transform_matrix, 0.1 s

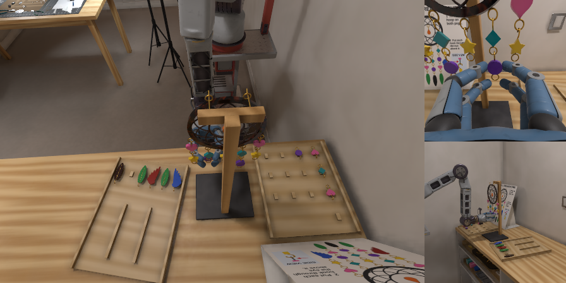R 849 -112 1014, 100 0 0, 0 -100 0, 23, tips 18 -19 147, 18 19 147, -18 17 146, -18 -15 146. Base. Camera 1146 -105 1551, -56 1 -83, 6 100 -2
matrix: 0.000 0.004 1.000 0.849 0.005 -1.000 0.004 -0.112 1.000 0.005 0.000 1.014; gripper: 0.023; thumb: 0.018 -0.019 0.147; index: 0.018 0.019 0.147; middle: -0.018 0.017 0.146; ring: -0.018 -0.015 0.146
base: 0.000 0.000 0.000

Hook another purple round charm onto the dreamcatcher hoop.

matrix: 0.001 0.004 1.000 0.849 0.005 -1.000 0.004 -0.111 1.000 0.005 -0.001 1.014; gripper: 0.008; thumb: 0.018 -0.015 0.145; index: 0.018 0.013 0.145; middle: -0.018 0.015 0.145; ring: -0.018 -0.013 0.145
